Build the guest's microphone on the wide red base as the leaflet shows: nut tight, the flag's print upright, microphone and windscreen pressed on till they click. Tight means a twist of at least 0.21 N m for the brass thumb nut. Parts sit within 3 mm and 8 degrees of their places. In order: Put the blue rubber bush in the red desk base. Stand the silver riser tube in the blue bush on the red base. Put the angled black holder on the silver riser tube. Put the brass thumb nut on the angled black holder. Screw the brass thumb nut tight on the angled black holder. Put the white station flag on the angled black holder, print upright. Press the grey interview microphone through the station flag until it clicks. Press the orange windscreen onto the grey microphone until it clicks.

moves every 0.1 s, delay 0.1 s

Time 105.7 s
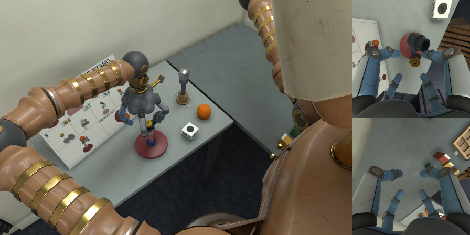C554 R665676446500600500414500449070t500455679i545500679m500545679r455500679e562603450 L467698393500600500599500512090t500555678i554500679m500446679r447500679e411603308

L501500501500498500500
L502500501500500500500t500507502
L502500501500510500500
L502499500501519500500t500505501
L501495499501520500500t500498500
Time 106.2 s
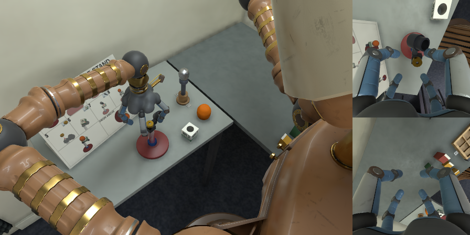C554 R665676446500600500414500449070t500455679i545500679m500545679r455500679e562603450 L467698394501600500600499497097t500562680i554500679m500446679r447500679e411604308

L500492498500518500500t500493499
L500494498500510500500t500493499
L500497498500503500500t500495499
hold
hold
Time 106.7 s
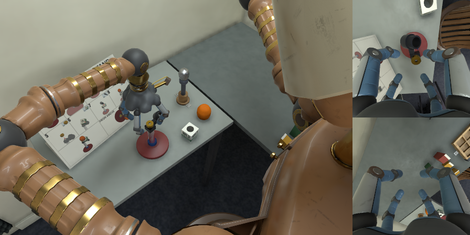C554 R664676446500600500414500449070t500455679i545500679m500545679r455500679e562603450 L467696394501600500598499480089t500554679i554500679m500446679r447500679e411603308

hold
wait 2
L502486499500499500500t500496500i495500500m500505500r505500500
L505472500500497500500
L516469503500491500500t500496500m500505500
L529474507500485500500i497500500
